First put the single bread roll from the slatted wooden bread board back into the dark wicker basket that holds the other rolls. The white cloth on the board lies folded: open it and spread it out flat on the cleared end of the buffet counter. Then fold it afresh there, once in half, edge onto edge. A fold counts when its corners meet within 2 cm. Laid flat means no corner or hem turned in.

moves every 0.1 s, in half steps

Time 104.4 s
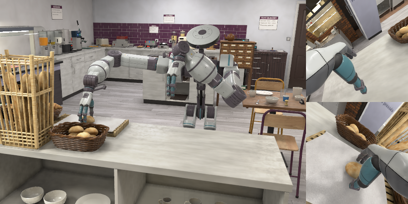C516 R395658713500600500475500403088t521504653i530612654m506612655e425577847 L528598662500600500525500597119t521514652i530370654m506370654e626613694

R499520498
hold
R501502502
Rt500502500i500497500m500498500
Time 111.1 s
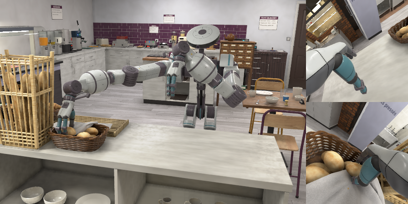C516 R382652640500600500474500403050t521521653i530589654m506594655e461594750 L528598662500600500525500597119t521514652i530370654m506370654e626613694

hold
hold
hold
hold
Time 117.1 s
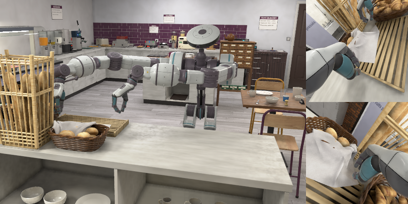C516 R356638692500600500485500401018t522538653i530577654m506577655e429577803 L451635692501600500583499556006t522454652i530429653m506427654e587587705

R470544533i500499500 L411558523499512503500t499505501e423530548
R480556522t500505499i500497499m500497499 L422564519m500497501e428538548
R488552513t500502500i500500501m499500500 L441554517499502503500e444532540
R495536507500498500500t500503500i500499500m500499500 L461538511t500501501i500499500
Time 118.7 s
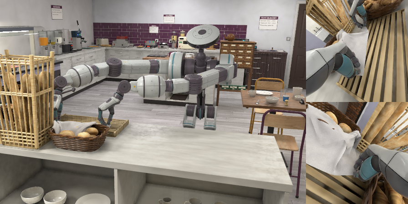C516 R349658698500600500485500401007t522544653i530572654m505572654e429588801 L428658696501600500590499544003t522452652i530429654m506428654e566601721

R500512500i500499500 L496514500t500503501i500500501m500501500
Rt500503499i500498499m500499500 Lt500498500i500502500m500501500
Rt500499501i500500501 Lt501493498i500504499m500502499
Rt500499500i500501500 L499506498t501495498i500502499m500502499
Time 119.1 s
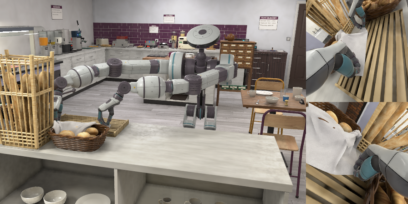C516 R349660698500600500485500401003t522547653i530570654m506570654e429589800 L428659696500600500591500542000t522447651i530433653m506431653e565602722

Rt500502500i500499500m500499500 Lt500498500i500501500m500501500
Rt500507498i500495498m500497499 Lt500501501i500499501
hold
Lt500501500
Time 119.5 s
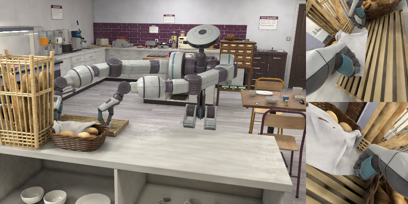C516 R349660698500600500485500401000t522552651i530567653m506568653e429589800 L428659696500600500591500542000t521448652i530433653m506431654e565602722

Rt500501500 Lt500502500
Ri500499500 Lt500502501i500498501
Rt500499501i500500501m500501501 Lt500502501m500500501
Rt500498501 Lt500502501
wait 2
Rt500499500i500501500m500499500 L501506497500500500500t500502501
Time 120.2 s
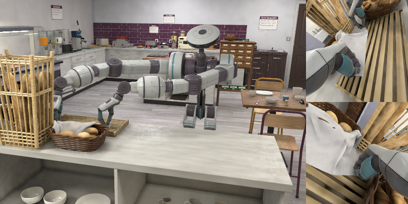C516 R349659698500600500485500401000t521549652i530567654m506568654e429589801 L428659696500600500591500542000t521450652i530433654m506431654e565602722

hold
Rt500498500
R499504503500502500500 L501504502
R505504518500506500500 L505504511
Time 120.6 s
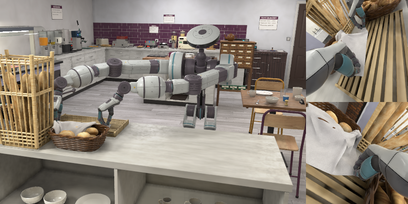C516 R349659698500600500485500401000t521548652i530568654m506568654e429588801 L428659696500600500591500542000t521449653i530432654m506431654e565602722

R512504537500510500500t500499501m500501501 L513504520500502500500
R516506553500514500500 L518504531500506500500
R518504558500516500500 L518504536500506500500
R521504559499518498500 L518504536502506499500t501505501i500498500m500498500
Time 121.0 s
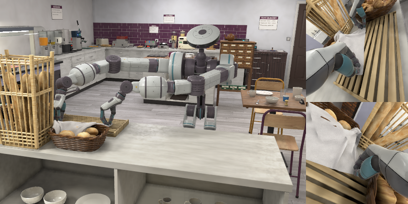C516 R352659705499600500477500403000t521549653i530568654m506568655e425584819 L430659701499600500592501540000t521450653i530431654m506431654e570603718

R522506556499518498500 L520504535501506497500t501507501
R493502486500494500500 L494502492500498500500t501507501
Rm500499500 L485502479
R493506468502494499500 Lt500501500
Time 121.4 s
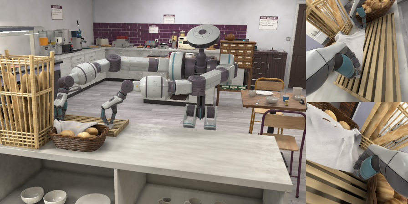C516 R353659709499600500474500403000t521548653i530568654m506568655e425583821 L431659703499600500592501539007t522456654i530429654m506429654e570604718

L502504495
R501502502 Lt498498499
Rt501498500i500502501m500503500
R496502502 L499502498t499499500
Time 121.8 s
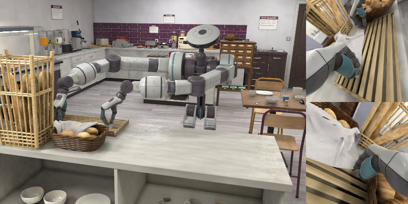C516 R353659709499600500474500403001t521547653i530569654m506568655e425583821 L431659703499600500592501540005t522455653i530429654m506429654e570604718

Rt500497500 L499502498t499499500
R499502498i500501500
Lt499500500i500499500m500499500
R500492496t500496500i500505500m500504500 L498492496t499504500i500496500m500496500
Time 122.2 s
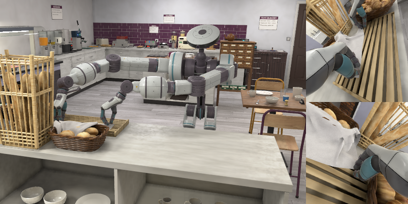C516 R353659708499600500474500403005t521545653i530570655m506570655e425583821 L431659703499600500592501539005t521455653i530429654m506429654e570604718

R499474494t500492500i500510500m500507500 L498474492500498500500t500509500i500492500m500492500
R499468489500494500500t500490500i500511500m500510500 L499468489500494500500t500511500i500490500m500490500
R502480486500488500500t500490500i500511500m500511500 L500478487498486501500t501512500i500489500m500489500e494476501
R503492483500486500500t500493500i500507500 L499492485498482501500i500492500m500492500
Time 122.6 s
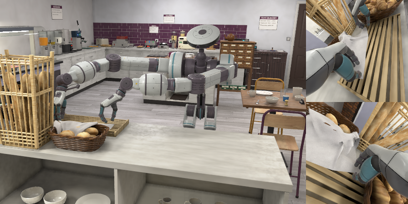C516 R353654706499600500480500402028t521534653i530583655m506582654e425582818 L431654700499600499589501546029t521467653i530417654m506417654e570600718

R500498482500484500500m500505500 L496498484500480500500m500495500
R499500480500484500500t500498500 L497500486499480498500
R500500482500484500500 L497500486499482498500
R502498486500486500500 L498498487500484500500
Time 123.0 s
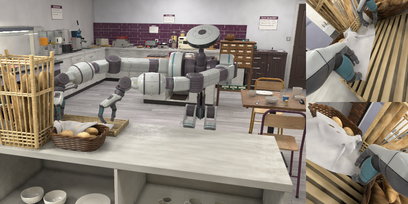C516 R353654702499600499492499400033t521531653i530585655m506585655e427584811 L430654697500600500582500558035t521470653i530414654m506414654e568598719

R503498487500490500500 L499498489500486500500
R502498490500494500500 L501498493498490501500
hold
hold
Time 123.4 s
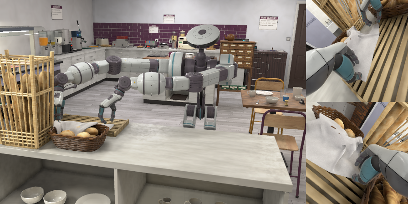C516 R353653700500600499495499400033t521531653i530585655m506585655e428585807 L430653695499600499578501562035t521470653i530414654m506414654e567598720

R499502503
hold
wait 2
R498500501
hold
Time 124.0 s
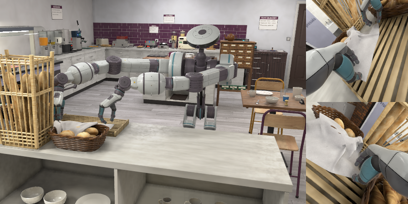C516 R353654701500600499495499400033t521531653i530585655m506585655e428585807 L430653695499600499578501562035t521470653i530414654m506414654e567598720

hold
L498504501t500501500i500499500
L498514501502502499500m500499500
L498526501501504497500
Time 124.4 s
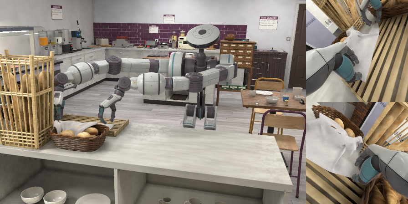C516 R353653701500600499495499400033t521531653i530585655m506585655e428585807 L430654696500600500578501562036t521470653i530414654m506414654e566598720

L499528498501506497500t500501500
L499524498
L500514500500504500500
hold
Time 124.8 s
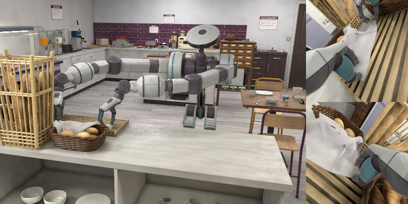C516 R353653701500600499495499400033t521531653i530585655m506585655e428585807 L430659695501600500581500559037t521471653i530413654m506413654e566601721

hold
hold
Li500499501
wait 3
Lt500499500i500502500m500502500
Lm500501500
L498506501t501493499i500506499m500502499
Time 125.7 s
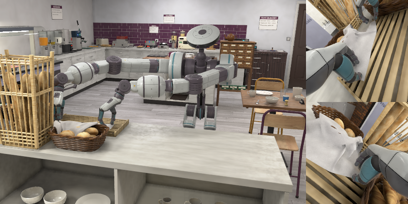C516 R353653701500600499495499400033t521531653i530585655m506585655e428585807 L430659695500600500581500559036t521470653i530414655m506414654e566601721

Lt501485497i500510497m500504498
L501504502t502482496i500513497m500506498
Lt501486497
L500502500t501492498i500506499m500504500
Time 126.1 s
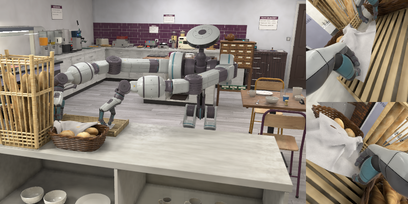C516 R353654701500600499495499400033t521531653i530585655m506585655e428585807 L430660695501600500581500559009t523453649i530427652m506420652e566602721

Lt500495499i500504499m500504500
L500502500t498512504i500493503m500497502
Lt498510504i500495503m500499502
Lt499510504i500493503m500497502
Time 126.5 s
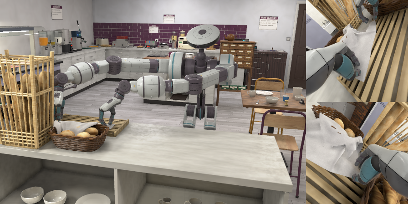C516 R353653701500600499495499400033t521531653i530585655m506585655e428585807 L430659696501600500581500559014t522457652i530425653m506420654e566602721

Lt500498500i500501500m500502500
Lt501489497i500506498m500505499
Lt501487496i500508497m500506498
Lt501491498i500504499m500504499
Lt500493498i500504499m500503499
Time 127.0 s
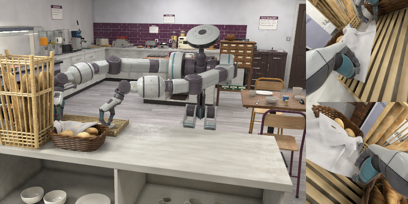C516 R353654701500600499495499400033t521531653i530585655m506585655e428585807 L430660695501600500581500559000t523448650i530431652m506425652e566602721

Lt500496499
L500504500t500495498i500504499m500502500
Lt500496499
Lt499511504i500493502m500497502
Lm500499502
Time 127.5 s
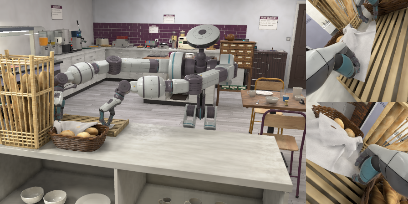C516 R353653701500600499495499400033t521531653i530585655m506585655e428585807 L430660695501600500581500559000t522447650i530431652m506427652e566602721

Lt500504502i500498501m500498501
Lt501495499i500505499m500502500
Lt501487495i500510497m500504498
hold
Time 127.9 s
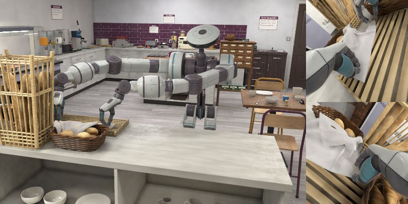C516 R353653701500600499495499400033t521531653i530585655m506585655e428585807 L430659695501600500581500559000t522447650i530431653m506428653e566602721

Lt501493497i500505498m500503499
Lt501494498i500506498
Lt499510504i500494502m500496503
Lt499506503m500500502
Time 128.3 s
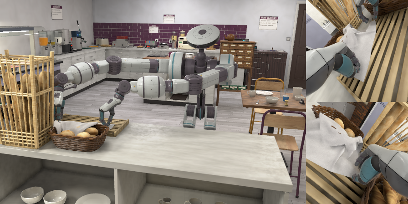C516 R353653701500600499495499400033t521531653i530585655m506585655e428585807 L430660695501600500581500559000t522445650i530431653m506430653e566602721

Lm500501502
Lt500501502m500503501
Lm500504501
Lt500500502m500504501
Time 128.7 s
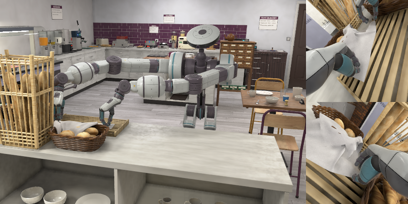C516 R353653701500600499495499400033t521531653i530585655m506585655e428585807 L430659696500600500581500559000t521447652i530427654m506432654e566602721

Lt500498501m500505500
Lt500497501m500505500
Lt500499499i500501500m500501499
Lt501491496i500507498m500504498
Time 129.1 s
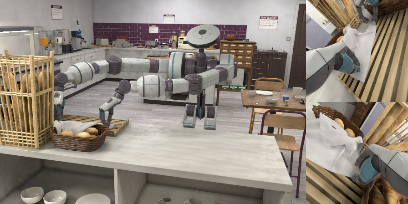C516 R353653701500600499495499400033t521531653i530585655m506585655e428585807 L430659696501600500581500559000t521446654i530425654m506436655e566601721

Lt502484493i500512496m500506496
Lt502481493i500512496m500507497
hold
hold
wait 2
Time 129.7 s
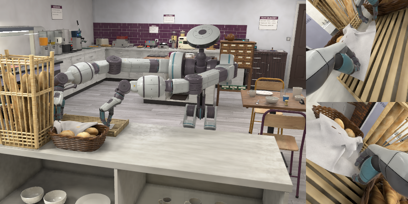C516 R353653701500600499495499400033t521531653i530585655m506585655e428585807 L430659696501600500581500559000t522442652i530430653m505438654e566602721

L500486500500502500500t502487494i499507497m501503498
L501470502500506500500t500505500i499495501m500491501
L499474503500512500500t500527502i500485501m498468504
L499492503500518500500t500535502i500479501m500468501
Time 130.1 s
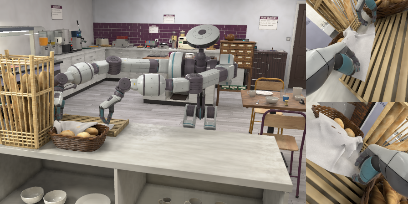C516 R353654701500600499495499400033t521531653i530585655m506585655e428585807 L430655696501600500584500555001t522448652i530425654m505428655e567600720

L500500500501522502500i500477500m501477499
L498500501503522501500t500522500i500483500m502487498
L499502498502522499500t500512499
L496500502500522500500
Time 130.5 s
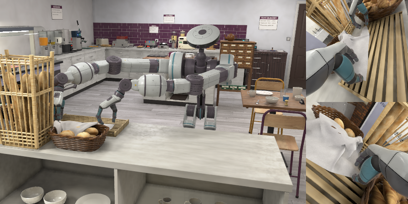C516 R353654700500600499495499400033t521531653i530585655m506585655e428585807 L430655696501600500591499541060t522482654i530401655m506401655e567602720

L498500501501522502500
L499500503500524500500e496500502
L500502500500522500500e496492502
L498500501500522500500e496488502
